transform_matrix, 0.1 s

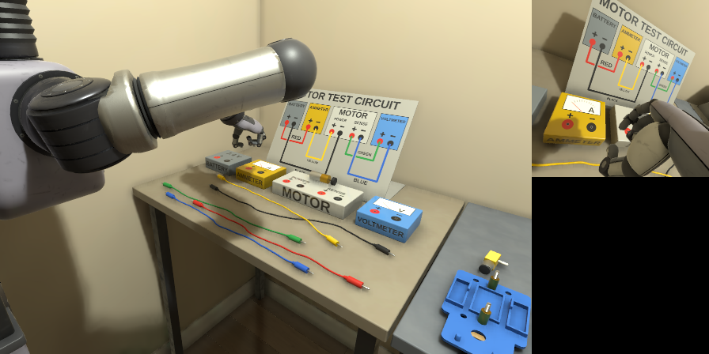R 525 -13 136, 17 27 -95, 84 -54 0, 15, tips 14 19 90, 14 57 91, 5 37 62, -8 34 55. Base. Camera -86 -581 404, 71 58 -39, 64 -77 1
matrix: 0.514 0.840 0.171 0.525 0.797 -0.542 0.266 -0.013 0.317 -0.001 -0.949 0.136; gripper: 0.015; thumb: 0.014 0.019 0.090; index: 0.014 0.057 0.091; middle: 0.005 0.037 0.062; ring: -0.008 0.034 0.055
base: 0.000 0.000 0.000

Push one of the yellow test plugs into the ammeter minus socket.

matrix: 0.604 0.751 0.266 0.530 0.687 -0.660 0.304 0.046 0.404 -0.001 -0.915 0.105; gripper: 0.013; thumb: 0.014 0.021 0.090; index: 0.014 0.055 0.091
